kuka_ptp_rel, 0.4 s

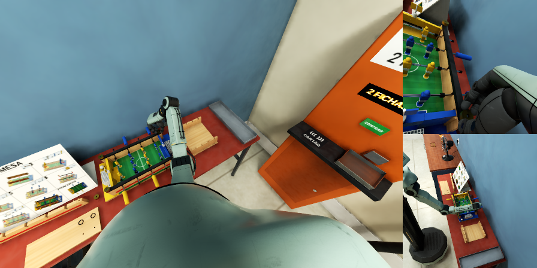R joints 9 35 76 35 -95 -62, 715 24 109, 1 0 -100, 49 87 1, 17, tips 21 37 148, 31 72 150, 8 74 150, -13 51 67. Torso joints 664. Base. Head -23 54. Camera 97 -29 815, 55 -23 -80, -38 -92 0

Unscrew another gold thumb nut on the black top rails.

PTP_REL {A1 -0.19, A2 8.93, A3 -16.64, A4 2.90, A5 -7.37, A6 -22.20}
GRIP(1.7)
SET_thumb({thumb_x -0.2, thumb_y -9.7, thumb_z 2.9})
SET_index({index_x 1.2, index_y 4.3, index_z 1.7})
SET_middle({middle_x 0.0, middle_y 4.3, middle_z 2.2})
